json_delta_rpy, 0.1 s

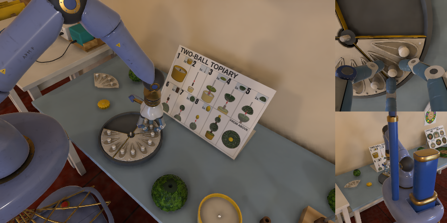R 523 -39 39, -3 5 -100, 99 -10 -3, 29, tips 0 -22 146, 20 12 147, -20 11 146. Base. Camera 209 -509 743, 44 52 -74, 79 -62 4

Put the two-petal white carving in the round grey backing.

{"arm": {"position": {"x": 0.0, "y": 0.0, "z": 6.1}, "grip": 0.23}}
